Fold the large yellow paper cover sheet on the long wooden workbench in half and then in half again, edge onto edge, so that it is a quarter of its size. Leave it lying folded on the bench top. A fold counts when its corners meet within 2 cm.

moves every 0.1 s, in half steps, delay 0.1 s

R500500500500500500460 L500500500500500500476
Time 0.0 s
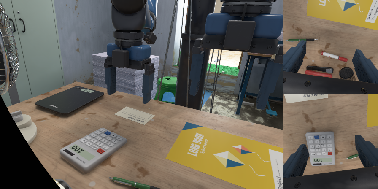C522 R498549363500600500589500454094e507505441 L542532325500600500589500454094e577497393

R502500509497494503460 L498502504498504501500
R505500524491484505460 L498508510494512502500
R510500542487472509500 L496514517494520502500
R515500556484462512500 L494518521500526500500
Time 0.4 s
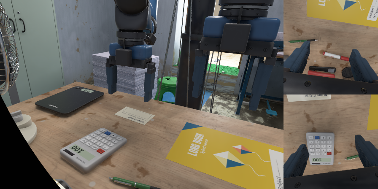C522 R499549368496600494594501465081e509513448 L541534327499600497584500446070e577501395

R518500564481456514460 L493520522503530497500
R517502565481456514473 L493522522503532497500
R517502562479456513500 L492522521503532497500
R517502562479456513500 L492522521502532499500
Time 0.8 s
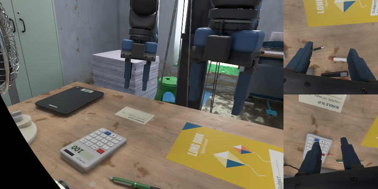C522 R502549380492597478600507493040e512524463 L540538331500600500571500430070e577503397

R517502562481456514500 L493522522500530500500
R519502561481456514500 L493522522500530500500
R522502558481456514500 L493522522500532500500
R523504557479456513500 L493524522500532500500
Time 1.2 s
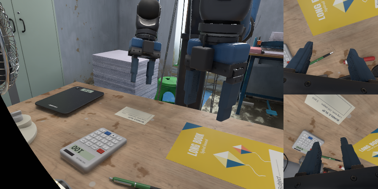C522 R506550394492591460595519525040e514533485 L538543336500600500552500415070e577507401

R525506553479456513500 L492522521500530500500
R525508550479456513500 L493522522500530500500
R528510547479456513500 L493522522500530500500
R530512543478456514500 L493522522500530500500
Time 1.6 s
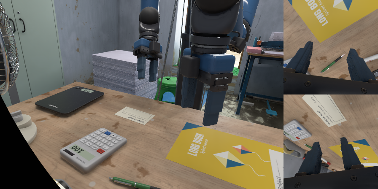C522 R513551406501582443576537554040e515536513 L536549341500600500528500404070e577511406

R531514542478456514500 L493522522500532500500
R533516540481456514500 L492522521500532500500
R534518536479456513500 L492524521500530500500
R536522532479456513500 L493522522500530500500
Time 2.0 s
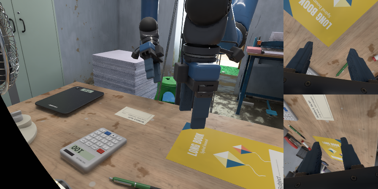C522 R520555415514573433550554568040e516533532 L534554346500600500504500400070e578514410

R536524529479456513500 L493522522500532500500
R538524528479456513500 L493522519501532502500
R538526525478456514500 L493524519501530502500
R539530524478454514500 L493526522500530500500
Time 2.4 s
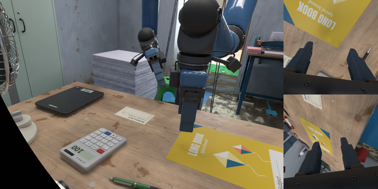C522 R528560421528565429524567571040e518530540 L533559350500600500482500402070e578516413

R541530523479454513500 L493530522500530500500
R542530521481456514500 L493534522500530500500
R541532520479456516500 L493542519500526500500
R540532521478454514500 L495552512500520500500
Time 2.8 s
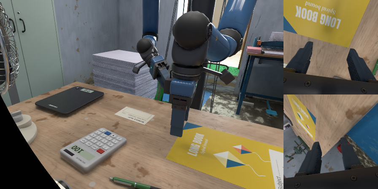C522 R537567426546558432492578562040e519528545 L531566355500600500460500408070e579519417

R541532523479454513500 L497550508500512500500
R541532523479456513500 L500538503
R536528519482462513500 L500526500
R524520516487472509500 L500518500
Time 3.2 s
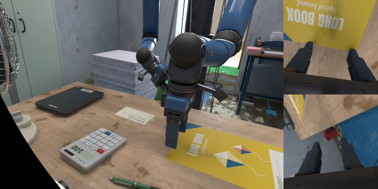C522 R546574430561553441467585541040e520529543 L531576356500600500453500412070e580521419

R514510509493482504500 L500510500
R505504503
hold
hold
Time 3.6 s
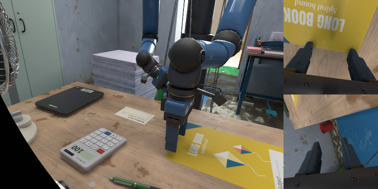C522 R548576432566552446460585533040e519530541 L530578356500600500453500411070e580521419

hold
L498506501500502500500
L497516503
L497518503
L498510501
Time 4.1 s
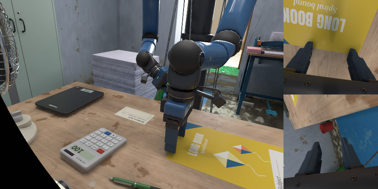C522 R548576432566552446460585533040e519530541 L530580356500600500453500412070e580521419

hold
L500502500
L500506500
L500510500
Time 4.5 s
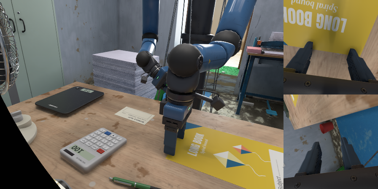C522 R548576432566552446460585533040e519530541 L530581357500600500453500412070e579521419

L500512497500496500500
L503512495500488500500
L506510492500478500500
L508510488500472500500
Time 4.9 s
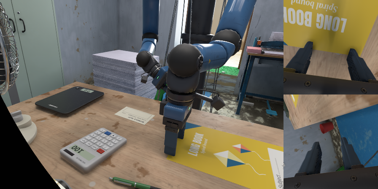C522 R548576432566552446460585533040e519530542 L530581356500600500458500409070e579520418

L509510486500468500500
L512510487500466500500
L512510487500466500500
L512510487500468500500
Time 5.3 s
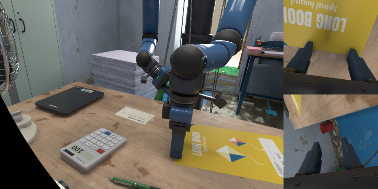C522 R548576432566552446460585533040e519530541 L532581354500600500478500402070e580520417

L512510487500468500500
L511510485500466500500
L511510485500466500500
L512510487500466500500
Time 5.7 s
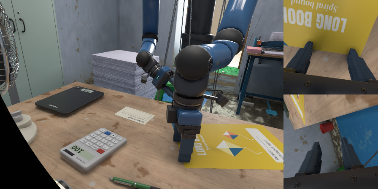C522 R548576432566552446460585533040e519530541 L534581351500600500503500400070e580519415

L512508487500466500500
L512510487500468500500
L511510485500468500500
L512510487500466500500
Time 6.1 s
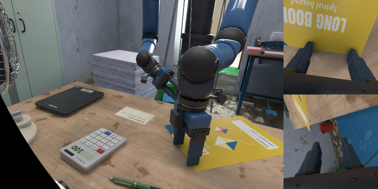C522 R548576432566552446460585533040e519530541 L536581348500600500527500404070e580518414

L511510488500466500500
L512510487500466500500
L512510487500466500500
L512510487500468500500
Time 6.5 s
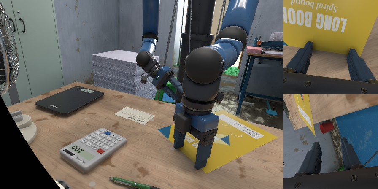C522 R548576432566552446460585533040e519530541 L538581345500600500553500415070e581517411

L508510491500468500500
L505510496500466500500
L504510499500470500500
L503510500500478500500
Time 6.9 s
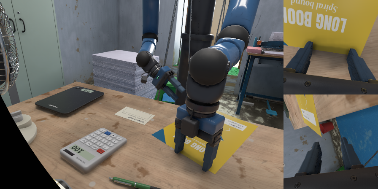C522 R548576432566552446460585533040e519530541 L539581343500600500572500430070e581516411

L501510502500488500500
hold
hold
R508504491
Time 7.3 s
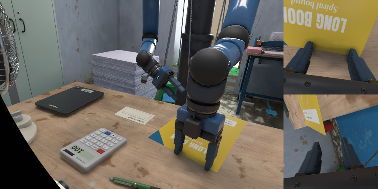C522 R548576432566552446460585533040e519530541 L539581343500600500577500436070e581516411

R517510480
R525514468
R531516460498502501500
R535514458
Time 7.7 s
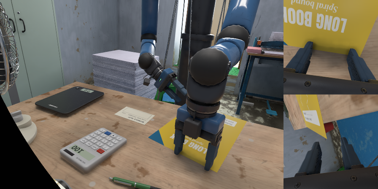C522 R553578427566552446460585533040e515532536 L539581343500600500577500436070e581516411

R535510461
R532506467
R530502474
R523500480
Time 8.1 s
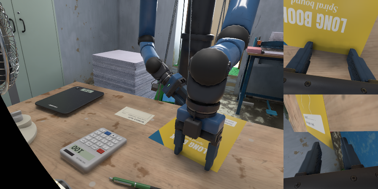C522 R560580420565552445460585533040e513533530 L539581343500600500577500436070e581516411

R514500485 L501508502
hold
L501510502
R500500500500500500460
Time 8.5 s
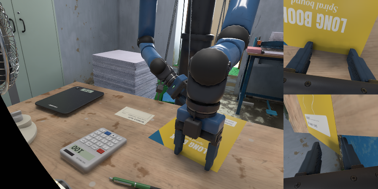C522 R563580417565552445460585533040e512534526 L539581343500600500577500436070e581516411

hold
L501508502
hold
L501510502
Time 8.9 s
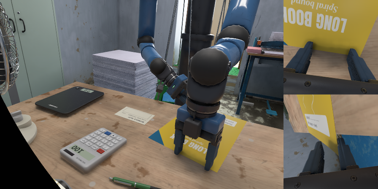C522 R563580417565552445460585533023e512534526 L539581343500600500577500436070e581516411

hold
hold
hold
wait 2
R499490498503500492500
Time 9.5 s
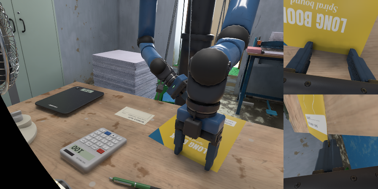C522 R563580417565552445460585533002e512534526 L539581343500600500577500436070e581516411

R499480498508500482500
R499470498509500474500
R499462496508502469500
R498460494508504467500 L501508502
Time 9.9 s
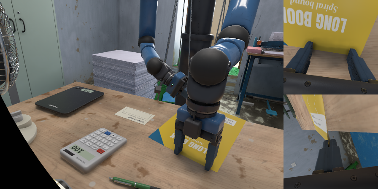C522 R563574416573542447476589538002e514534526 L539581343500600500577500436070e581516411

R495460494509504465500
R495462494511504467500
R496462493511506467500
R495460491511506467500
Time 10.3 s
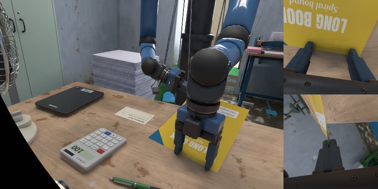C522 R562565415580526446501589546002e515535525 L539581343500600500577500436070e581516411

R491462489511508467500
R489464488512508468500
R491468487513508470500 L501510502
R490472485516508470500
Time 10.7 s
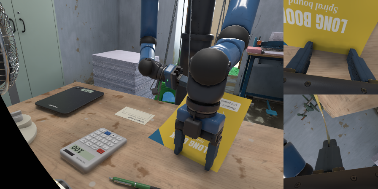C522 R560558413582513444523582552002e516535524 L539581343500600500577500436070e581516411

R488476484519508473500
R487476482523504475500
R487478482526502475500
R486482481524502476500
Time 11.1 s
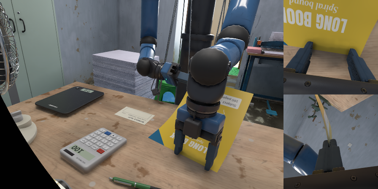C522 R557552410581506441541566563002e516535523 L539581343500600500577500436070e581516411

R486486481524502476500
R486490481526504475500
R486494481527504476500
R486496481526502478500
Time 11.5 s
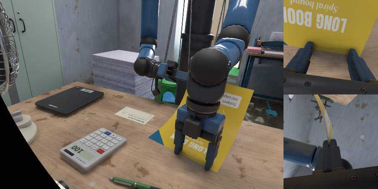C522 R554550406580502440553544572002e516535519 L539581343500600500577500436070e581516411

R484498479526502478500
R484502479527502476500
R486504481527502476500
R484504479526504478500
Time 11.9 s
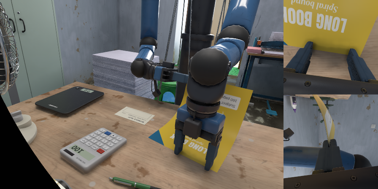C522 R551550401579500439560515579002e516536515 L539581343500600500577500436070e581516411

R484504479527504479500
R484504479528502478500
R484506479527502476500
R483506478526502478500
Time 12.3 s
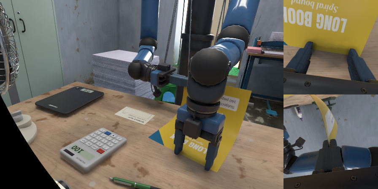C522 R547551397578499438562488578002e516536511 L539581343500600500577500436070e581516411

R483506478527502479500
R483508478527504479500
R483508478527508479500
R483510478528510481500
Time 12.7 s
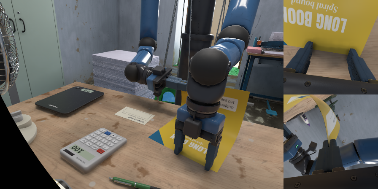C522 R543552392576500435560462570002e515536507 L539581343500600500577500436070e581516411

R482510476528512483500
R480510475529512485500
R480512475529512485500
R480514475529512485500
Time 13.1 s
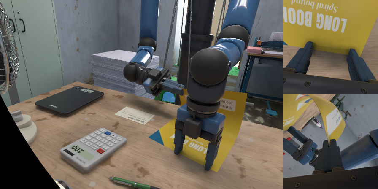C522 R540554388571505430560443557002e515536506 L539581343500600500577500436070e581516411

R480516475531512486500
R480516475531510486500
R482516473531510486500
R482518473533510490500
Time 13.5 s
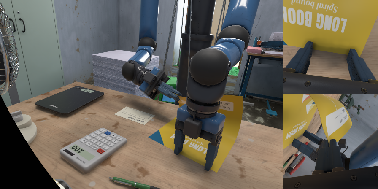C522 R535557383567515427556426537002e514536503 L539581343500600500577500436070e581516411

R480518475533510490500
R479518473532510491500
R479518473533508492500
R479516473534508494500
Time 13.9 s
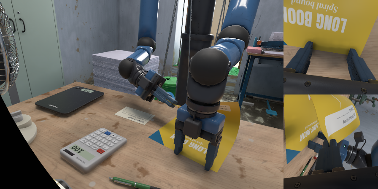C522 R530561377563530428551415510002e512535496 L539581343500600500577500436070e581516411

R479518473536508495500
R479518473536506495500
R479518473534506497500
R481522472534506499500
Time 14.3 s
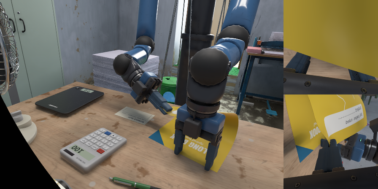C522 R526565372561544435548413487002e510534489 L539581343500600500577500436070e581516411

R481526472535504504500
R479534473534502505500
R479542473529502506500
R482544479518502503500
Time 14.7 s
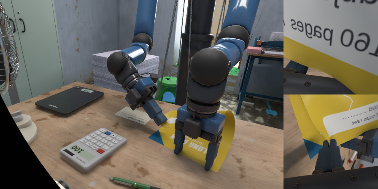C522 R521573365559562448550422463002e506528473 L539581343500600500577500436070e581516411

R487542485510502499500
R491534492
R496524495501502502500
hold
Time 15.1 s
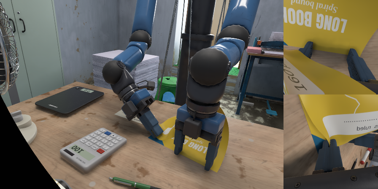C522 R520579364560563451548423459002e505526468 L539581343500600500577500436070e581516411

hold
R499510498 L501510502502500499500
hold
hold
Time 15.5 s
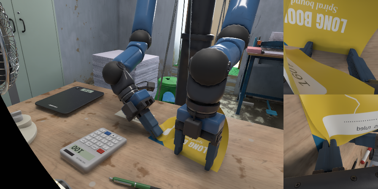C522 R520579364560563450548422459002e505526468 L539581343500600500577500437070e581516410

L492490491500502500500
L483478480500502500524
L466466461
L456458453500502500500
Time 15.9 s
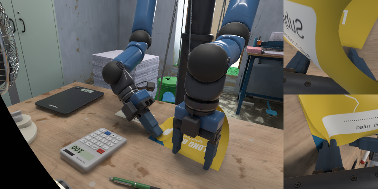C522 R520579363559563450548423459002e505526468 L535577339500600500577500436070e577511406

L465434466
L481416490
L491408505497500503500
L499414517493500504500
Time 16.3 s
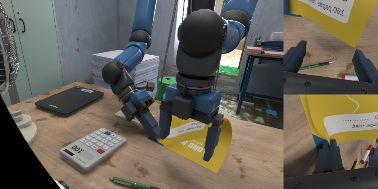C522 R520579363559563450548422459002e505526468 L530562335500600499576500435094e574505402

L511438543491500505500
L524462570491500508500
L533482583491500508500
L534494587491500508500
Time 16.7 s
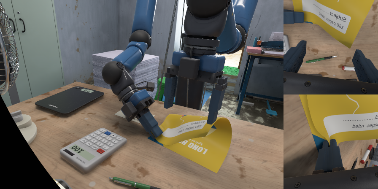C522 R520579363559563450548422459002e505526468 L534549348494599491576499436094e581519415

L532508586492500507500
L530520577494500505500
L521532548502500499500
L510538518508500493500
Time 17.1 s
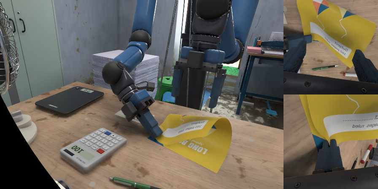C522 R520579363559563450548423459002e505526468 L541552364490599486577499436094e589529430

L503526503
L500510500
hold
hold
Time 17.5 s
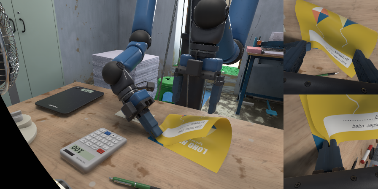C522 R520579363559563450548423459002e505526468 L541556365492599489576499436094e589529430

hold
hold
L499502496
hold
hold
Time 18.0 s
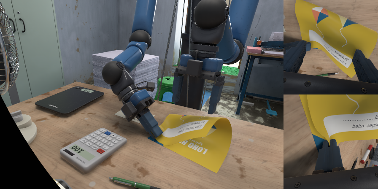C522 R520579363559563450548423459002e505526468 L541556365492599489576499436094e589529430

L499500498
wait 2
L500516500504500499500
L501534502509500495500
L503550503510500494500
L504560505512500492500
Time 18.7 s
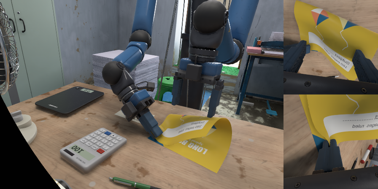C522 R520579363559563450548423459002e505526468 L541559365494600492577499436094e589528430

L505564506512500492500
L505562506509500495500
L505550506
L507534508502500499500
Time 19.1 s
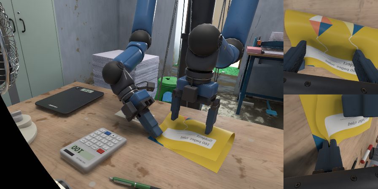C522 R520579363559563450548423459002e505526468 L543574366500600500577500436094e590529430

L509520513
L516514521
L521510524
L524508524
